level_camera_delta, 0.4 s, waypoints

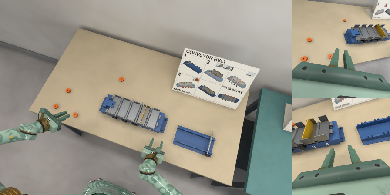R 57 1151 194, 27 60 76, 94 0 -33, 42. L -436 1042 325, 50 64 59, 76 0 -65, 15. Base. Camera 1219, 0 93 38, 100 0 0

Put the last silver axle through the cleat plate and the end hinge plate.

R639486450501500500500 L500500500500500500500
